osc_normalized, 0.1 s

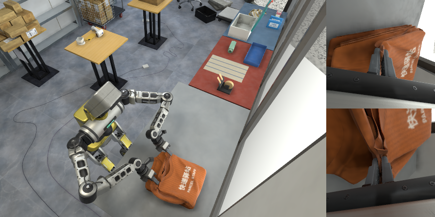R 517 -108 110, 65 5 -76, 76 4 65, 7. L 496 105 110, 65 5 -76, 75 -15 64, 5. Base. Camera 745 -428 1391, -30 52 -80, 86 51 1

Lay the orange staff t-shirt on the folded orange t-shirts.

[-0.015, -0.001, -0.016, 0.000, 0.007, -0.001, 0.89, -0.015, 0.001, -0.017, 0.000, 0.000, 0.000, 1.00, 0.000, 0.000, 0.000]
